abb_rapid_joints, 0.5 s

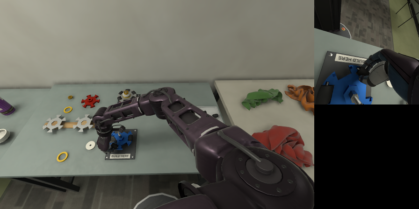R joints 67 14 -100 70 -90 62 115, 455 7 53, 15 -31 -94, -48 81 -34, 18, tips 13 23 104, 20 54 105, 5 54 105, -8 36 47, -18 35 43. Torso joints 754. Base. Head -31 50. Camera 117 -41 690, 55 -33 -77, -51 -86 0
MoveAbsJ [66.6,13.9,-100.2,70.4,-89.9,61.6,114.7], vmax, fine, tool0;
g_MoveTo 17.9;
Set_thumb [12.6,23.4,104.3];
Set_index [20.0,53.8,105.4];
Set_middle [5.2,54.1,104.8];
Set_ring [-8.1,35.9,47.2];
Set_little [-18.4,35.5,42.9];
Set_torso [753.6];
Set_base [0.0,0.0,0.0];
Set_head [-30.7,50.1];

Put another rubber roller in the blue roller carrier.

MoveAbsJ [66.5,13.9,-100.2,70.4,-90.0,61.5,114.7], vmax, fine, tool0;
g_MoveTo 37.7;
Set_thumb [12.7,13.9,104.4];
Set_index [20.3,64.7,105.4];
Set_middle [5.3,64.3,104.8];
Set_ring [-8.1,34.9,50.2];
Set_little [-18.4,34.0,44.9];
Set_base [0.0,0.2,0.0];
